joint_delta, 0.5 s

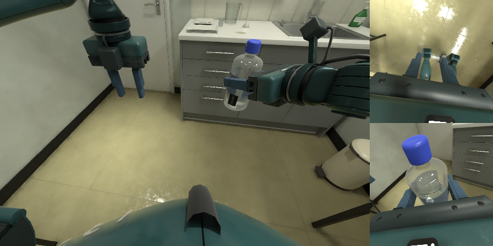R joints 101 63 -90 139 43 -46 -115, 458 -101 263, 77 53 -35, 57 -82 0, 63. L joints 114 43 -90 106 112 -101 64, 412 170 239, 0 0 -100, -1 -100 0, 42. Torso joints 268. Base. Head 5 45. Camera 111 7 442, 70 6 -71, 9 -100 0

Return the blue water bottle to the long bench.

R500497500499500498501490 L499502500500499501498500 B491479457
